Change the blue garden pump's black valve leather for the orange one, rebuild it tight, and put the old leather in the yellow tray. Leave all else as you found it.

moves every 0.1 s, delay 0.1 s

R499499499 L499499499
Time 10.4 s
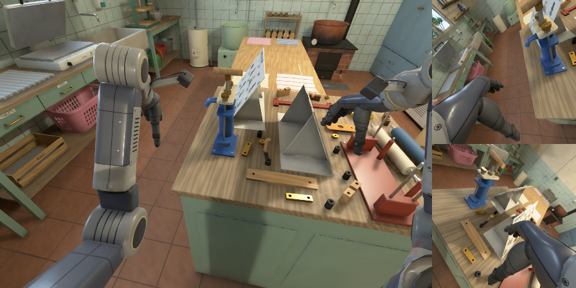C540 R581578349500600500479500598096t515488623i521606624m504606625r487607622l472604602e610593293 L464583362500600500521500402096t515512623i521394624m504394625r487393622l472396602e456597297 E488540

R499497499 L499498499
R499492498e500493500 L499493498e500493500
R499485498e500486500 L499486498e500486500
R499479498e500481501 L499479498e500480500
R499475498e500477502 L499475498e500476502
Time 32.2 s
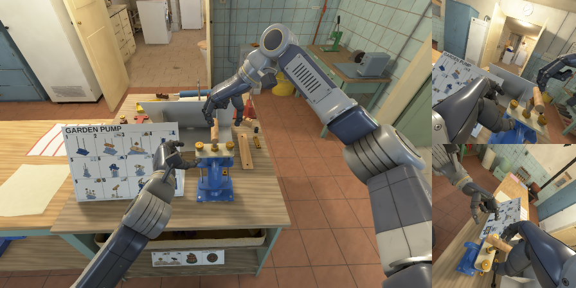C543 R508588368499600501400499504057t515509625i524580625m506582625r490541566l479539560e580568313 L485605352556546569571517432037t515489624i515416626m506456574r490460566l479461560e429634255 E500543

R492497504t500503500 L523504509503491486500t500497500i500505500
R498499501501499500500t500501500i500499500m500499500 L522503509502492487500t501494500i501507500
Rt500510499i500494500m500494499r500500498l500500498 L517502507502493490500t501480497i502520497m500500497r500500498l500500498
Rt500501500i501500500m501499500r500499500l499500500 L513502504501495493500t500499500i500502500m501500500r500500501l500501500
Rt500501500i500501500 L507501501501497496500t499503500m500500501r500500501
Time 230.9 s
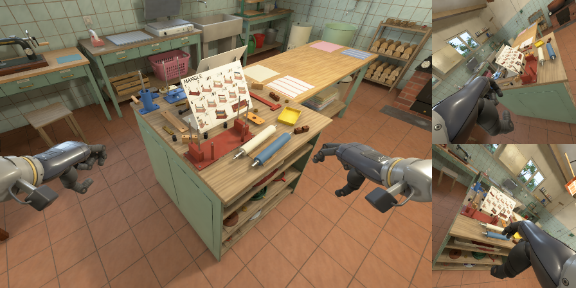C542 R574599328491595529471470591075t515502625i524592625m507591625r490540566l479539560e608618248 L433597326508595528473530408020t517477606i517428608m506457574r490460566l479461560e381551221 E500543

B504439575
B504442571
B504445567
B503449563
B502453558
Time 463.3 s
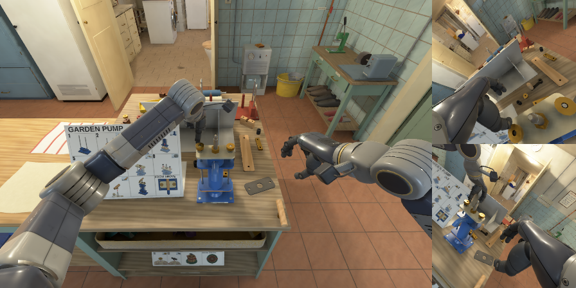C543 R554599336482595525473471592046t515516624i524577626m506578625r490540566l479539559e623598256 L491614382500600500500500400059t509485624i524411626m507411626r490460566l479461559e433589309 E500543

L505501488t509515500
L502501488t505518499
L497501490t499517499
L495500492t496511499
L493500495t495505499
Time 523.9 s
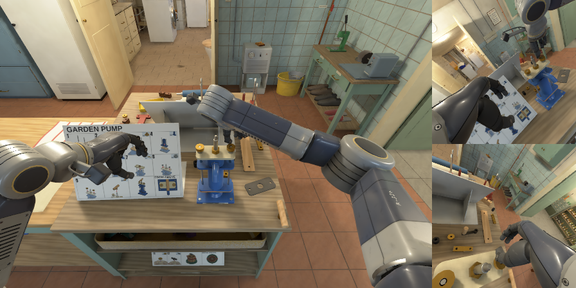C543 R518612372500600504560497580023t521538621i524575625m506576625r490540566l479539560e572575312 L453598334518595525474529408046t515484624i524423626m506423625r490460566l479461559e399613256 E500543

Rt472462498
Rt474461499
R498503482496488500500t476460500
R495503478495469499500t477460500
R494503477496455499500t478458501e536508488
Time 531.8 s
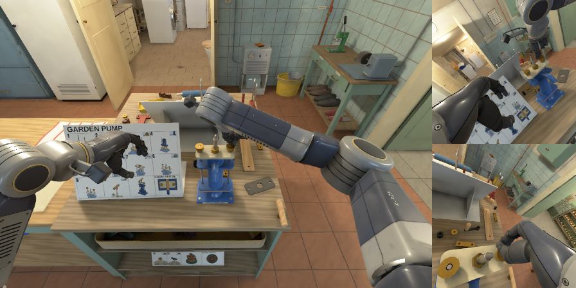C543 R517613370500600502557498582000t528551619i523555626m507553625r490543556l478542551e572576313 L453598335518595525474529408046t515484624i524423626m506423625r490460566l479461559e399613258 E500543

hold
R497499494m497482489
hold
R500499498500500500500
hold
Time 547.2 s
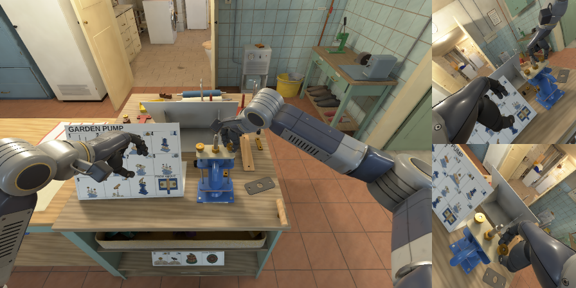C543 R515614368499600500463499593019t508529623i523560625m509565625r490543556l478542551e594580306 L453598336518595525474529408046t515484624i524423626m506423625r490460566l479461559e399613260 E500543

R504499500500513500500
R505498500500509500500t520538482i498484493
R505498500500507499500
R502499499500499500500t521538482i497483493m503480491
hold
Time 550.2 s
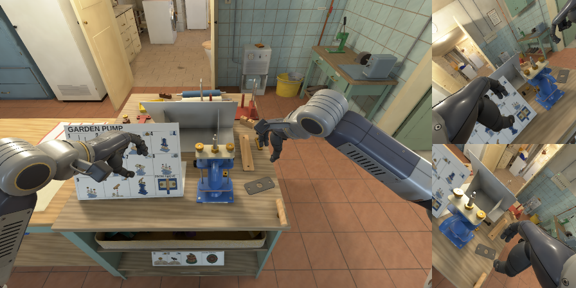C543 R543606356499600501478499598049t515515624i524579625m507579625r490540566l478539559e614582287 L453598336518595525474529408046t515484624i524423626m506423625r490460566l479461559e399613260 E500543

R517511491499485500500
R508514495500483500500
R504516496500482499500
R503516496500482499500
R503515496500482500500
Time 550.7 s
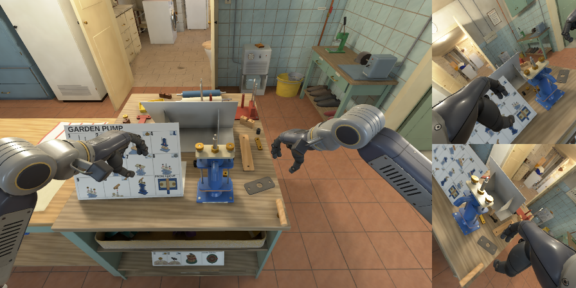C543 R555613350499600500453499588050t515515624i524580626m507579625r490540566l478539559e620588275 L453598336518595525474529408046t515484624i524423626m506423625r490460566l479461559e399613260 E500543

R503515495500482500500e500508493
R503516495500483500500e499506495
R504516496500483500500e498507497
R503515497500482500500e497508499
R503515497501482500500e496507502
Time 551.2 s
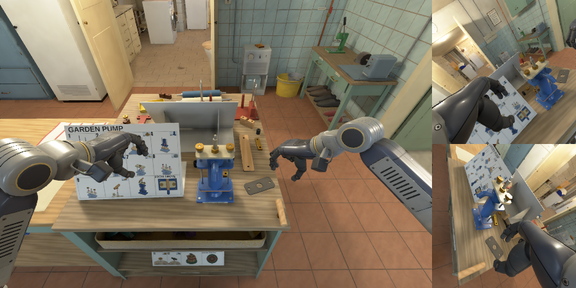C542 R557622348499600500426500568050t515515624i524580626m507579625r490540566l478539559e620593271 L453598336518595525474529408046t515484624i524423626m506423625r490460566l479461559e399613260 E500543

R503515497501482500500e496505503
R502515496500482500500
R501515496500483500500
R502515496500483500500
R503514497500482500500
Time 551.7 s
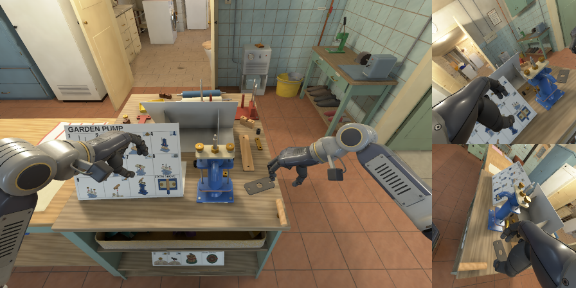C543 R558631347499600500408499540050t515515624i524580626m507579625r490540566l478539559e618596272 L453598336518595525474529408046t515484624i524423626m506423625r490460566l479461559e399613260 E500543

R503514497500482499500
R503516496500482499500
R504524494500484500500e495503506
R506533494500486500500
R506538494500492500500
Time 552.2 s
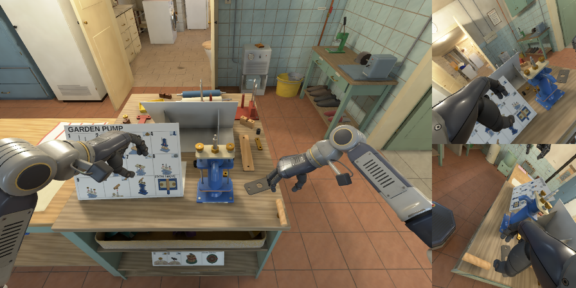C543 R560641345500600500400500507050t515515624i524580626m507579625r490540566l478539559e615598276 L453598336518595525474529408046t515484624i524423626m506423625r490460566l479461559e399613260 E500543

R505538493
R505531493
R504523495e498507495
R502513497
hold
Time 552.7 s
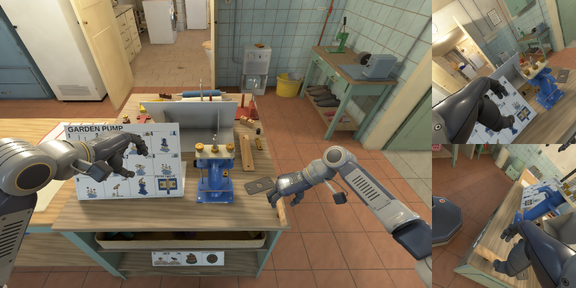C543 R563659342499600499400499500050t515515624i524580626m507579625r490540566l478539559e612605273 L453598336518595525474529408046t515484624i524423626m506423625r490460566l479461559e399613260 E500543

hold
hold
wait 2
R499499499
hold
hold
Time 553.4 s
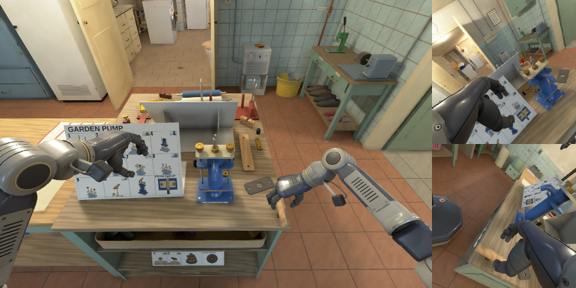C543 R563660342500600500400500500050t515515624i524580626m507579625r490540566l478539559e612605273 L453598336518595525474529408046t515484624i524423626m506423625r490460566l479461559e399613260 E500543

hold
R501506499t500502500i500499500m500499500
R502513498t500508500i500496500m500496500r500500499l500500499
R502515498t500504500i500498500m500499500r500500501l501500500
R503515498t500509499i500495499m500496499r500500498l501500499
R502515499501500499500t500496500i500501500m500501500r500500501l500500501
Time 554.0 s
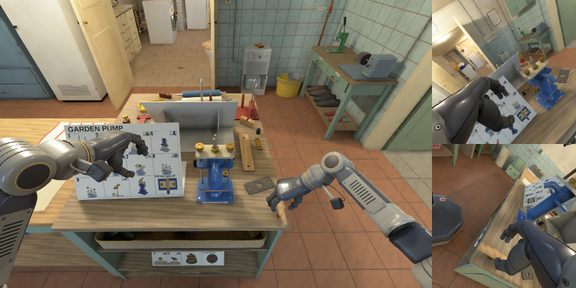C543 R563664342500600499400500500042t515520624i524577626m507577625r490540565l478539559e610607273 L453598336518595525474529408046t515484624i524423626m506423625r490460566l479461559e399613260 E500543

R502516499i500501500
R502515499m500501501
R502513498
R501507499
hold
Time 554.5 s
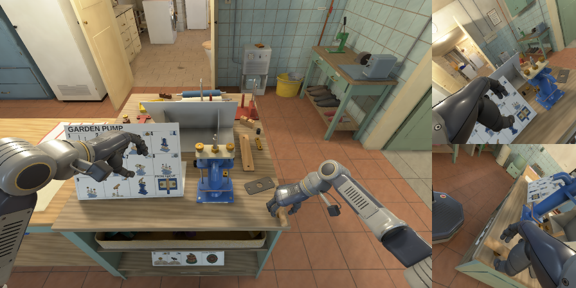C543 R565673342500600500400500500046t515516624i524577625m507577625r490540566l478539560e608610272 L453598336518595525474529408046t515484624i524423626m506423625r490460566l479461559e399613260 E500543

hold
Rt500504500i500496500m500495500
Rt500505500i500495500
Rt500505500i500495500m500495500
Rt500504500i500495500m500495500
Rt500503500i500495500m500495500
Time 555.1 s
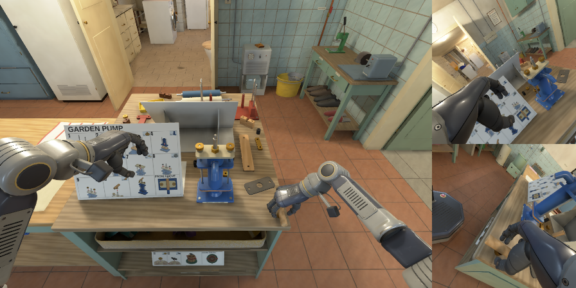C543 R565673342500600500400500500037t515520624i524573625m507572625r490540566l478539560e608610272 L453598336518595525474529408046t515484624i524423626m506423625r490460566l479461559e399613260 E500543

Rt500503500i500495500m500495500
Rt500503500i500495500m500495500
Rt500503500i500495500m500495500
Rt500503500i500495500m500494500
Rt499504500i500495500m500494500
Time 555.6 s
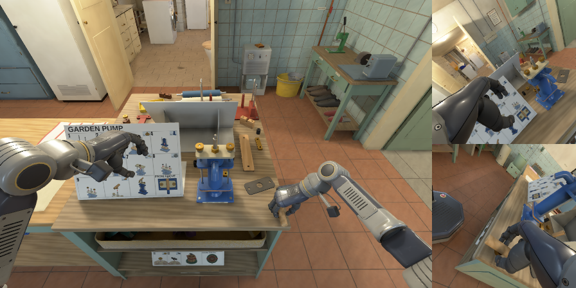C543 R565673342500600500400500500026t516525624i524565625m507565626r490540566l478539560e608610272 L453598336518595525474529408046t515484624i524423626m506423625r490460566l479461559e399613260 E500543

Ri500495500m500494500
Rt500499500i500495500m500499499
Rt500505499i500497499m500496498
Rt502518495i499493497m499492496r500500498l501500498
Rt503530490i498489495m499487494r500500497
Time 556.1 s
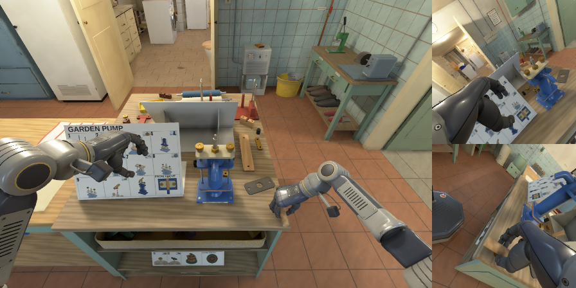C542 R565673342500600500400500500020t515525624i524560626m507560625r490540566l478539560e608610272 L453598336518595525474529408046t515484624i524423626m506423625r490460566l479461559e399613260 E500543

Rt503531488i497487495m499486493l501500497
Rt503530489i497486495m499485493r500500497
R500497499m499484493r500500497l501500497
R501486499i498485494e505493501
R501473500501499500500r500500497l500500498e509488502
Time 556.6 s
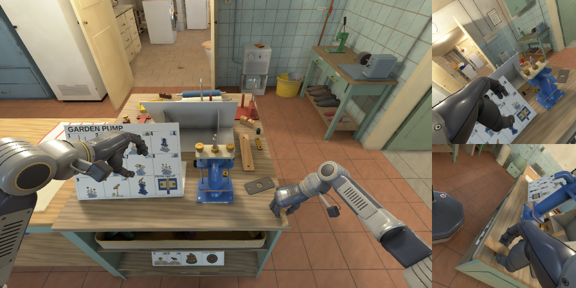C543 R565673342500600500400500500016t515529624i523560625m507560625r490540563l479539557e608610272 L453598336518595525474529408046t515484624i524423626m506423625r490460566l479461559e399613260 E500543

R498460501t503530488l500500498e510485505
R495452502500498500500e509482508
R490449504i497486495r500501497l500501498e507480512
R484450505e504480515
R482451505e502480517
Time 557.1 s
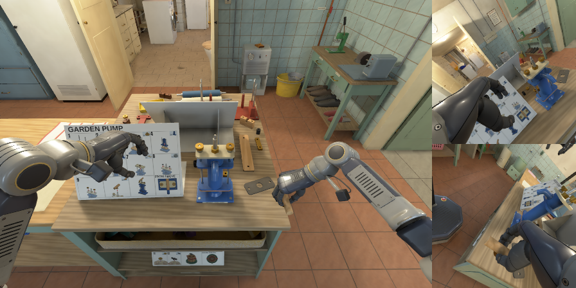C542 R563652344501600501400501498016t515528624i524559625m508559626r490540559l479540553e613601275 L453598336518595525474529408046t515484624i524423626m506423625r490460566l479461559e399613260 E500543

R482452505m497484492r500501499l500501499e501479518
R482453506
R482453506
R482452507i498485494r500501499l500501499
R483450507e494472522
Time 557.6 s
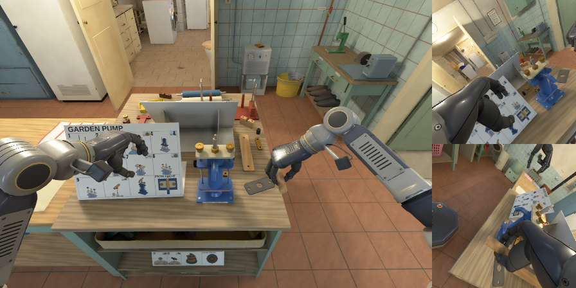C543 R554628347501600501400501498016t515529624i523560625m506559626r490541557l478541552e613590284 L453598336518595525474529408046t515484624i524423626m506423625r490460566l479461559e399613260 E500543

R482449507e493469521
R481450506r499502499e490470521
R480452506e487471521
R478456508e484471521
R469468513
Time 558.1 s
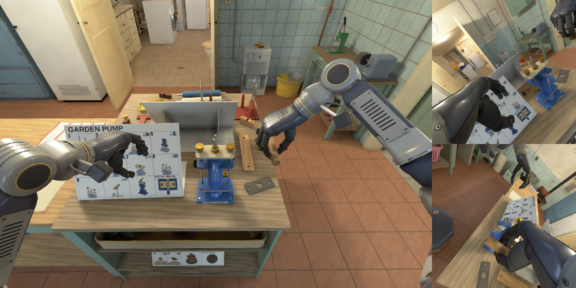C543 R543599351501600501400501498016t515529624i524560625m506559626r490543556l478542551e609575295 L453598336518595525474529408046t515484624i524423626m506423625r490460566l479461559e399613259 E500543

R460483517
R455493520
R455498520
R456500518e462491520
R458500516e463490517
